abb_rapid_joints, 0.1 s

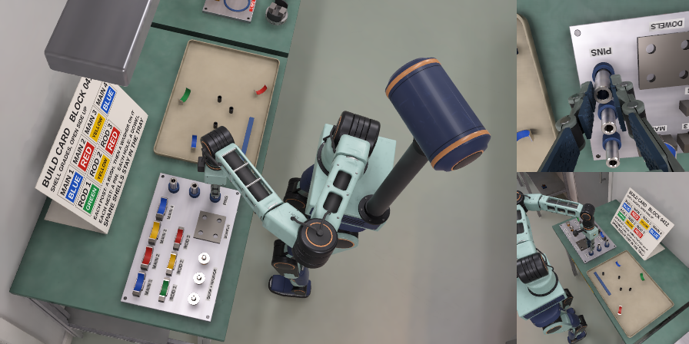R joints -85 79 -91 128 -100 -84 128, 370 137 101, -2 0 -100, -16 99 0, 21. Torso joints 431. Base. Camera 256 789 1641, 0 -43 -90, -97 -21 10
MoveAbsJ [-85.0,79.1,-90.6,128.0,-99.8,-84.4,128.3], vmax, fine, tool0;
g_MoveTo 21.0;
Set_torso [430.5];
Set_base [0.0,0.0,0.0];

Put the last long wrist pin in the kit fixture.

MoveAbsJ [-85.0,79.3,-90.1,128.1,-99.3,-84.0,128.2], vmax, fine, tool0;
g_MoveTo 0.0;
Set_base [0.0,-0.1,0.0];
